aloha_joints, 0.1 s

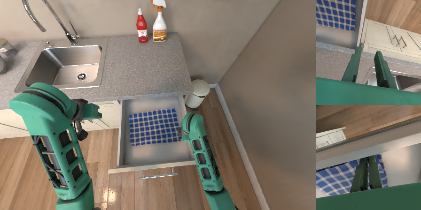R joints -8 -14 28 87 135 126 56, 406 -177 36, 0 -1 -100, -100 4 0, 6. L joints 1 -11 56 88 105 165 104, 472 242 299, 26 0 -97, 1 100 0, 30. Torso joints 396. Base. Head -6 63. Camera 263 -6 768, 45 -4 -89, -10 -100 0
[0.014, -0.194, 0.980, 1.542, 1.834, 2.875, 1.810, 0.29, -0.148, -0.253, 0.493, 1.523, 2.354, 2.208, 0.978, 0.06, 0.396, 0.000, 0.000, 0.000, -0.099, 1.099]

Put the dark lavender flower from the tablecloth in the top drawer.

[0.014, -0.194, 0.981, 1.542, 1.834, 2.876, 1.810, 0.29, -0.146, -0.253, 0.486, 1.525, 2.367, 2.191, 0.986, 0.03, 0.396, 0.000, 0.000, 0.000, -0.098, 1.099]
